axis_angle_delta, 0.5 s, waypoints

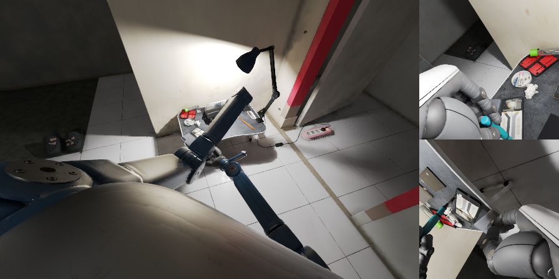R 654 373 364, 32 87 38, 13 35 -93, 0, tips 46 111 135, 41 156 173, 7 57 91, -14 54 83, -31 53 78. L 799 377 385, 1 11 -99, 30 -95 -10, 2, tips 21 -57 176, 34 -79 178, 9 -81 178, -14 -61 79, -32 -60 72. Camera 124 38 1114, 57 31 -76, 47 -88 0

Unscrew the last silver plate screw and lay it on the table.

right position: 0.0 0.0 0.0; thumb: 0.0 0.1 0.0; index: 0.0 0.0 0.0; middle: 0.0 0.0 0.0; ring: 0.0 0.0 0.0; little: 0.0 0.0 0.0
left position: 0.0 0.0 0.5; gripper: 0.0; thumb: 0.3 -1.3 -0.5; index: -0.2 0.9 -0.3; middle: 0.0 0.6 -0.3; ring: 0.0 0.0 0.0; little: 0.1 0.0 0.0
